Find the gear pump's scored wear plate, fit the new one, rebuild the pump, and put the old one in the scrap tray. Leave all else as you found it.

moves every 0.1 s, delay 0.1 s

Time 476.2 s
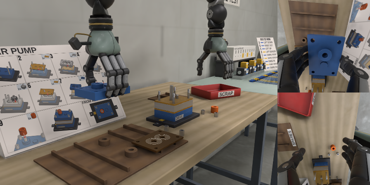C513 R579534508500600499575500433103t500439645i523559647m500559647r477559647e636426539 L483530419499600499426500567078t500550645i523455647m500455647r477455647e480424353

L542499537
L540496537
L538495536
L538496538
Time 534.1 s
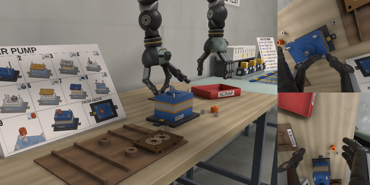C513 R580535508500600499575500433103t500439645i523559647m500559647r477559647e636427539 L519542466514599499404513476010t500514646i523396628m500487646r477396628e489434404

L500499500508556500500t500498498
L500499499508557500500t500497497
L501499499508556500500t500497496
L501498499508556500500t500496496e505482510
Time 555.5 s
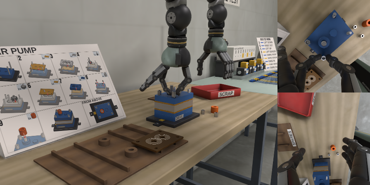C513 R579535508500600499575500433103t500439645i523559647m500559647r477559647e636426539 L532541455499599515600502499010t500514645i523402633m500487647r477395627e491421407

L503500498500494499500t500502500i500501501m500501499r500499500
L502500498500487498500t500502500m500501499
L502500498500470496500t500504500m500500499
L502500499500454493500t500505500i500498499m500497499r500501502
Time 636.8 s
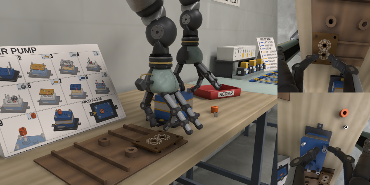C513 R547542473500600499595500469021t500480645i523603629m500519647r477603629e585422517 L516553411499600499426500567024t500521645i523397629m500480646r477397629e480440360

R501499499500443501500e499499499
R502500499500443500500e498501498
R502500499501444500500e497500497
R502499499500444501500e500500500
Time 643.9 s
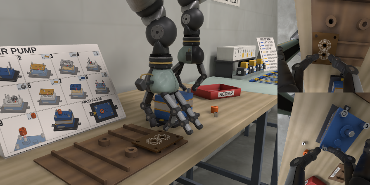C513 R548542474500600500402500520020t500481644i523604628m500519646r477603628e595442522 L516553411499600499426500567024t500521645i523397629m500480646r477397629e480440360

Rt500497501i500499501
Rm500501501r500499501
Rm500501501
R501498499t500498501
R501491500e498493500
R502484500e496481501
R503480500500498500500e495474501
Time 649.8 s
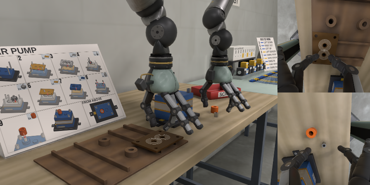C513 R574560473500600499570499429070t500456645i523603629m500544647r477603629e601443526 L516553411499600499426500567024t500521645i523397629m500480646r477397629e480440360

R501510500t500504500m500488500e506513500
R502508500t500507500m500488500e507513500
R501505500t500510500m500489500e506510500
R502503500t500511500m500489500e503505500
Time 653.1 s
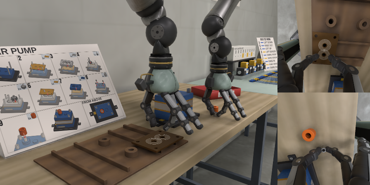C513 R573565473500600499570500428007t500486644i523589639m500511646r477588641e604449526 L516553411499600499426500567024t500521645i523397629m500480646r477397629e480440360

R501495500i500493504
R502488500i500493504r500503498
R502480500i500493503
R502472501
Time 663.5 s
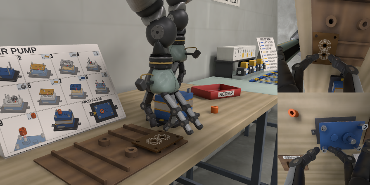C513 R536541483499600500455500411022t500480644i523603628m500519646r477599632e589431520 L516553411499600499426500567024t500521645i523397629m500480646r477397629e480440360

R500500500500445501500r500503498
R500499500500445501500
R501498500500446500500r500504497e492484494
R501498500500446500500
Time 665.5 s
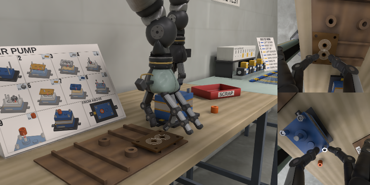C513 R537541483500600501460499592022t500479644i523603629m500519646r477601631e581415511 L516553411499600499426500567024t500521645i523397629m500480646r477397629e480440360

hold
hold
hold
Rt500508501i500502498m500496501r500503497
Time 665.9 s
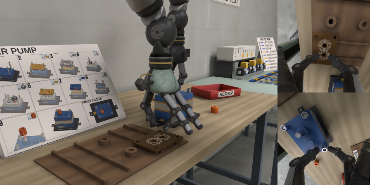C513 R537541484500600500456500590022t500479644i523603629m500519646r477601631e581414511 L516553411499600499426500567024t500521645i523397629m500480646r477397629e480440360

Rm500490497
Rt500506500i500502498
Ri500502498m500490497r500503497
Rm500490496
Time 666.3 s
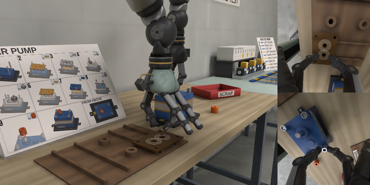C513 R536541484500600501457499590011t500486645i523604628m500514646r477601631e581414511 L516553411499600499426500567024t500521645i523397629m500480646r477397629e480440360

Rt500502499i500502498
Rt500503499
Rt500504499
Rt500505499
Rt500506499
Rt500506499
hold
R502499499500501500500
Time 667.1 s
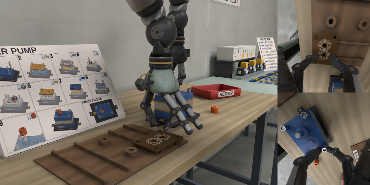C513 R537541484500600500457500590009t500488645i523606626m500514646r477601631e581414511 L516553411499600499426500567024t500521645i523397629m500480646r477397629e480440360

R501499499500508500500
R501499500500519500500
R501499500500534500500
R501499500500547500500
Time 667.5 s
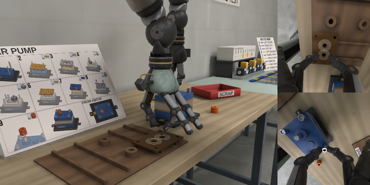C513 R537541483500600500476500597009t500488646i523606626m500514646r477601631e582417513 L516553411499600499426500567024t500521645i523397629m500480646r477397629e480440360

R501499500500553500500
R501500500500555500500
R501500500500555500500
R501499501500554500500
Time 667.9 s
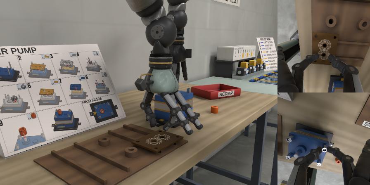C513 R537541483501600500553500585009t500488646i523606626m500514646r477601630e585425517 L516553411499600499426500567024t500521645i523397629m500480646r477397629e480440360

R502499501500554500500
R502500501500555500500t500499498e507514505
R502500501500554500500
R501499501500554500500t500499497
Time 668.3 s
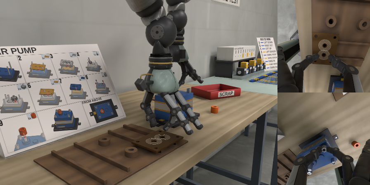C513 R536541483500600499598500518009t500486645i523606626m500513645r477601630e589431519 L516553411499600499426500567024t500521645i523397629m500480646r477397629e480440360

R501499500500553500500t500502497
R501499500500554500500t500504498r500503497
R501499501500554500500t500507499
R501499501500554500500e503510500
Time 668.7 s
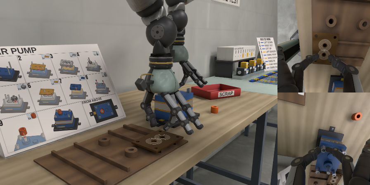C513 R536542483500600499580499440009t500485644i523606626m500512645r477601630e592439521 L516553411499600499426500567024t500521645i523397629m500480646r477397629e480440360

R501499501500554500500
R502500501500554500500t500502501e502506500
R502500501500553500500t500502501e499502499
R502499500500554500500t500503501e498499499
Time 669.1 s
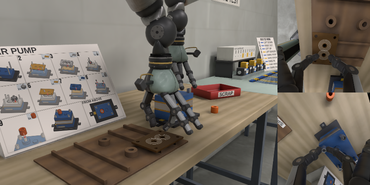C513 R536542483499600499511499401009t500486645i523606626m500513645r477601630e593441521 L516553411499600499426500567024t500521645i523397629m500480646r477397629e480440360

R502499500500555500500t500504500e499501499
R502499501500554500500t500505499e500503499
R502499501500554500500t500506497e499500499
R503499500500554500500e500500500
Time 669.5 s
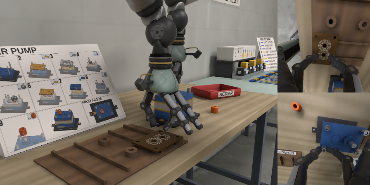C513 R536541484499600500434500425009t500486646i523606626m500513645r477601630e593441521 L515553411499600499426500567024t500521645i523397629m500480646r477397629e480440360

R503500500500553500500e499498500
R502500500499552500500
R502499500500539500500e499501499
R502499500500524500500e497493499
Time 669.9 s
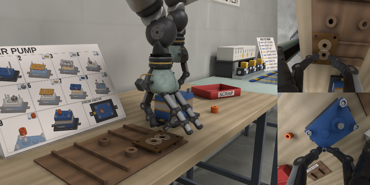C513 R536542484500600500400500493009t500487645i523606626m500514645r477602630e593441521 L516553411499600499426500567024t500521645i523397629m500480646r477397629e480440360

R502499500500511500500
hold
hold
Rt500500499m500493498
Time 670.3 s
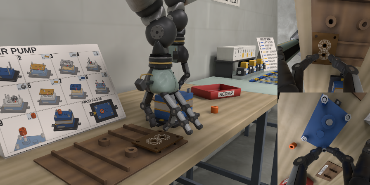C513 R536542484500600501400500508010t500486645i523606626m500514645r477602630e592440521 L515553411499600499426500567024t500521645i523397629m500480646r477397629e480440360

Rt500500499m500498499r500501499
Rt500501500m500501500r500501500
R503499500500498500500t500500501
R502499500500494500500t500499500m500501500
R501499500500487500500r500501500
R501499500500469500500t500496500m500502500e496491499
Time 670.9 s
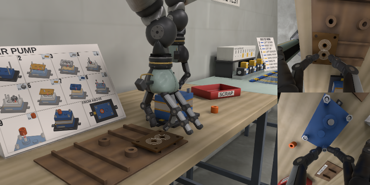C513 R536541484500600501400500501012t500486645i523606626m500516646r477602630e592439520 L516553411499600499426500567024t500521645i523397629m500480646r477397629e480440360

R501499500500453501500t500496500m500504500
R501499500500446501500e494485498
R501499500500445500500t500496500i500499501m500502500
R501499500500443500500i500498502
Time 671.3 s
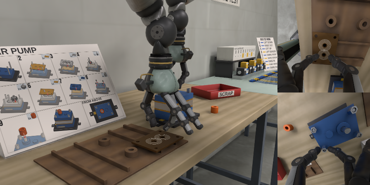C513 R536541484499600500423499436019t500482645i523606626m500519646r477601631e590433520 L516553411499600499426500567024t500521645i523397629m500480646r477397629e480440360

R502499500500444500500m500499501r500502498e492484495
R501499500500445500500i500498502
R500499500500444500500
R501500500500445500500r500503497
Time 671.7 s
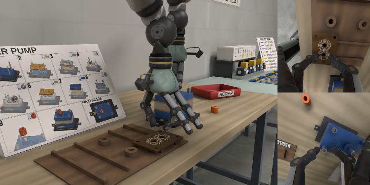C513 R536541483499600500498500400022t500480645i523603628m500519647r477600631e587426518 L516553411499600499426500567024t500521645i523397629m500480646r477397629e480440360

R501499500500444500500e491484492
R501499500500445501500
R501499499500445501500e496491496
R501499500500444500500e496494496
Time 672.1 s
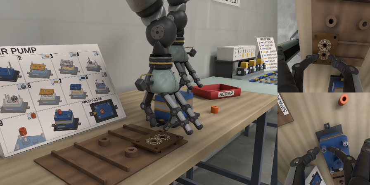C513 R536541483499600499574500432021t500480645i523603629m500519647r477600631e584420515 L516553411499600499426500567024t500521645i523397629m500480646r477397629e480440360

R501500500500444500500e497499497
R501499500500444501500e500502500
R502500499500444501500e499500499
R501499499501444500500e499500500
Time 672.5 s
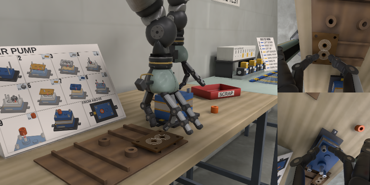C513 R536542483500600499599500510021t500480645i523603629m500519647r477600631e583419515 L515553411499600499426500567024t500521645i523397629m500480646r477397629e480440360

R501498499501443500500e499504499
R502499499500445500500e499500499
R502499499500444500500e499500499
R502499500500444500500e498499498
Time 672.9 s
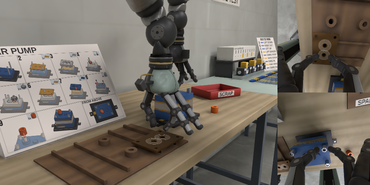C513 R537541483501600500557500582021t500480645i523603629m500519647r477600631e583419514 L516553411499600499426500567024t500521645i523397629m500480646r477397629e480440360

R502499500500444500500e499500499
R502499500500445501500
R503500500500448500500
R502499500500462500500
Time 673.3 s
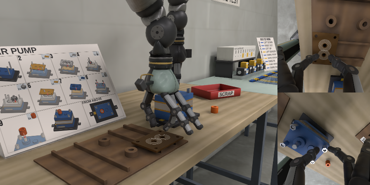C513 R537542483500600500486500599021t500480645i523603629m500519647r477600631e582418513 L516553411499600499426500567024t500521645i523397629m500480646r477397629e480440360

R502499500500478500500
R502500500500491500500
hold
hold
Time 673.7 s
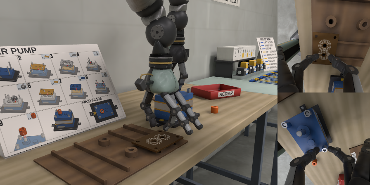C513 R537542483500600501449500586021t500480645i523603629m500519647r477600631e580415511 L516553411499600499426500567024t500521645i523397629m500480646r477397629e480440360

hold
Rt500507500i500503497m500490497
hold
Rm500490496
Rm500490496
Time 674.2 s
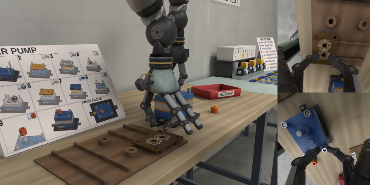C513 R536542484500600501449500586012t500485646i523604628m500514646r477600631e580415511 L516553411499600499426500567024t500521645i523397629m500480646r477397629e480440360

hold
Rt500502499
Rt500504498
Rt500505498
Rt500506497
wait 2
R502498499500508500500
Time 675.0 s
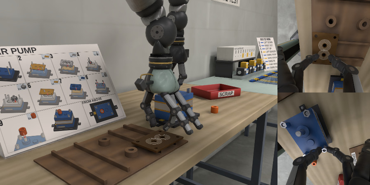C513 R536542484500600501449500586009t500487644i523604627m500514645r477600631e580415511 L516553411499600499426500567024t500521645i523397629m500480646r477397629e480440360

R501498499500519500500
R501498499499535501500
R501498500499548501500
R501498500500554500500
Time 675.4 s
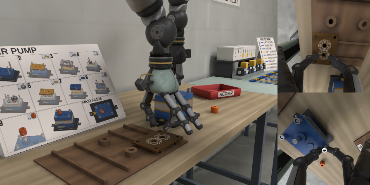C513 R537542483500600500496500600009t500487644i523604627m500514645r477600631e583419515 L516553411499600499426500567024t500521645i523397629m500480646r477397629e480440360

R501498500500555500500
R501499500500555500500
R501499500500556500500
R502499500500554500500
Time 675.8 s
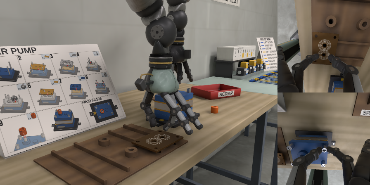C513 R536542483500600500572500570009t500487644i523604627m500514645r477600631e587427518 L516553411499600499426500567024t500521645i523397629m500480646r477397629e480440360

R502499501500555500500
R502499501500555500500e505513503
R502499501500554500500
R502499501500555500500
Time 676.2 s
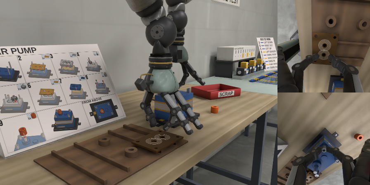C513 R536542483500600499600500493009t500487645i523604627m500513645r477600631e590433520 L515553411499600499426500567024t500521645i523397629m500480646r477397629e480440360

R502499500500555500500
R502499500500556500500
R503499501499555500500
R503499500500554500500e505511501
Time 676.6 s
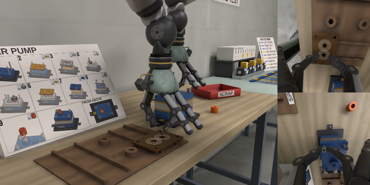C513 R536542483499600499561500421009t500487645i523604627m500513645r477600631e593441521 L515553411499600499426500567024t500521645i523397629m500480646r477397629e480440360

R502499500500555500500e499501499
R502499500500555500500
R502499500500555500500e498498499
R503499501500555500500
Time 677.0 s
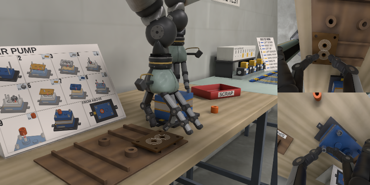C513 R536542483499600500482500402009t500487644i523604627m500513645r477600631e593441521 L516553411499600499426500567024t500521645i523397629m500480646r477397629e480440360

R502499500500554500500e500500500
R502500501499555500500e498499499
R502499500499554500500e498498499
R502499500500555500500e500499500
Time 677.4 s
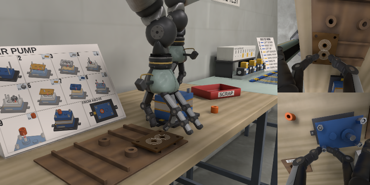C513 R536542484499600500416499446009t500487644i523604627m500514645r477601631e593441521 L516553411499600499426500567024t500521645i523397629m500480646r477397629e480440360

R502499499500553500500e499500499
R502499499500540500500e498497499
R501499500500524500500
R501498500500511500500
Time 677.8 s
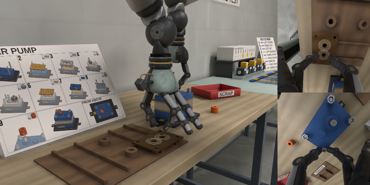C513 R536542484500600500400500505009t500487644i523604627m500513645r477601631e592441520 L515553411499600499426500567024t500521645i523397629m500480646r477397629e480440360

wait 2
R502499500t500500501m500493498
Rt500500501i500501500m500498499r500501499
Rt500500499i500501500m500501500r500501500
R502500500500499500500t500500499
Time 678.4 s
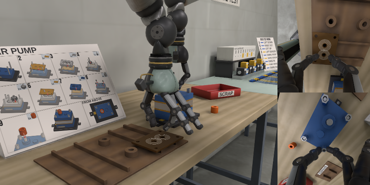C513 R536542484500600500400500507010t500486645i523604627m500514646r477600631e592441521 L516553411499600499426500567024t500521645i523397629m500480646r477397629e480440360

R502500500500494501500t500499499m500501500r500501500
R502499500500486501500i500499501
R502499500500469500500t500497500m500503500e496491499
R501499500500453500500
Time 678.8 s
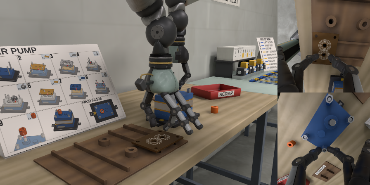C513 R536542484499600500400499497013t500485644i523604627m500516646r477602630e593441521 L516553411499600499426500567024t500521645i523397629m500480646r477397629e480440360

R501499499500446500500
R502499499500445500500t500497500r500502499e493485497
R502499500500445500500t500497500i500499501r500502498
R501499501500445501500m500500501r500502498
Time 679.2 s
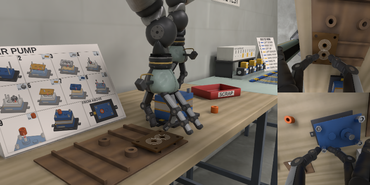C513 R536542483499600500440499420018t500482644i523604628m500518646r477600631e589433520 L516553411499600499426500567024t500521645i523397629m500480646r477397629e480440360

R500499501500445501500t500498501i500499501r500502498e491485495
R500499501501445500500m500500501
R500499500501445500500
R500499498500445500500e490483492
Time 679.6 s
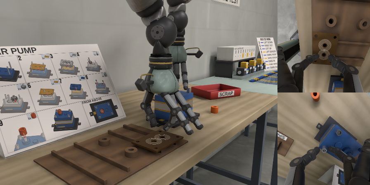C513 R536542483499600500520500402021t500480645i523603628m500519647r477602629e586426518 L516553411499600499426500567024t500521645i523397629m500480646r477397629e480440360

R501499499500445500500
R501499500500445500500
R502500500500445500500e497496497
R502499499500444501500e501502501
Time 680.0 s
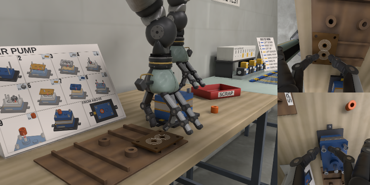C513 R536542483500600500587500450021t500480645i523603629m500519647r477602629e583420515 L516553411499600499426500567024t500521645i523397629m500480646r477397629e480440360

R502499500500444501500e500499500
R502499500500444500500e499501499
R502499499500444500500e500503500
R501499500500444500500e499500499
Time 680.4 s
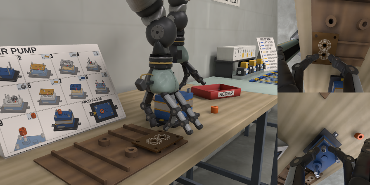C513 R537542483500600499595500532021t500480645i523603629m500519647r477602629e583420515 L516553411499600499426500567024t500521645i523397629m500480646r477397629e480440360

R501499500500444500500e498500498
R501499500500444501500e500502500
R502499500500444501500e499499499
R503499500501444501500e500501500
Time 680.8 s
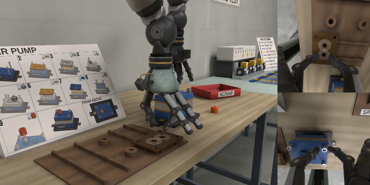C513 R537542483500600499539500592021t500480645i523603629m500519647r477602629e583420515 L515553411499600499426500567024t500521645i523397629m500480646r477397629e480440360

R502499500501444501500
R503500500500446500500
R501499500500461500500
R502499500500479500500
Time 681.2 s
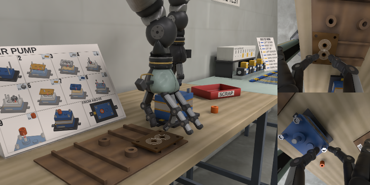C513 R537542484500600500460500592021t500480645i523603629m500519647r477602629e581416512 L516553411499600499426500567024t500521645i523397629m500480646r477397629e480440360

R502499500500491500500
hold
hold
hold
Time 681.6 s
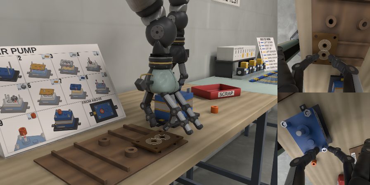C513 R537542484500600500449500586021t500480645i523603629m500519647r477602629e581416512 L516553411499600499426500567024t500521645i523397629m500480646r477397629e480440360

Rt500507500i500502498m500495501r500501499
Rm500490497
Ri500502498m500490497
Ri500502498m500490496
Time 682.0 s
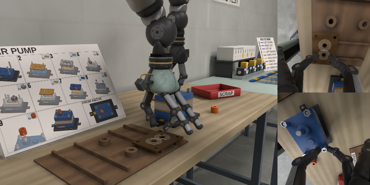C513 R536542484500600500449499586011t500485645i523604628m500514646r477603628e581416512 L516553411499600499426500567024t500521645i523397629m500480646r477397629e480440360

Rt500502499m500490496
Rt500504499
Rt500505498
Rt500506498
Rt500507497
Rt500508497
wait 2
R502499500500509500500
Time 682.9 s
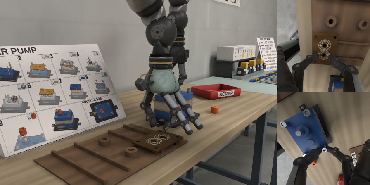C513 R537542484500600500449500586008t500487645i523605627m500513646r477603628e581416512 L516553411499600499426500567024t500521645i523397629m500480646r477397629e480440360

R502499500500520500500
R501499500500535500500
R501499500500548500500
R501499500500554500500
